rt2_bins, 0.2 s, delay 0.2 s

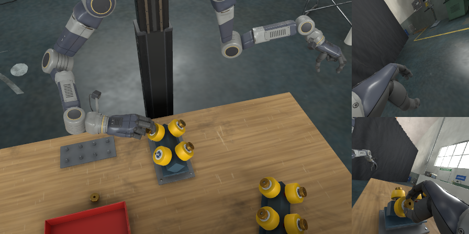R 423 -130 126, 0 71 -71, 44 64 64, 21, tips 14 28 124, 24 63 125, 6 65 126, -10 43 56, -22 42 51. L 266 698 81, 19 16 -97, -49 -84 -23, 62, tips 15 -8 124, 24 -85 125, 6 -85 125, -10 -40 67, -21 -39 59. Base. Camera 1009 -188 870, -63 16 -76, 26 97 0

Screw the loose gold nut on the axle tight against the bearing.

0 128 128 128 125 167 88 238 128 128 128 128 128 128 128 128 128 128 128 128 128 128 128 128 128 128 128 128 128 90 128 128 128 128 128 128 128 128 128 128 128 128 128 128 128 128 128 128
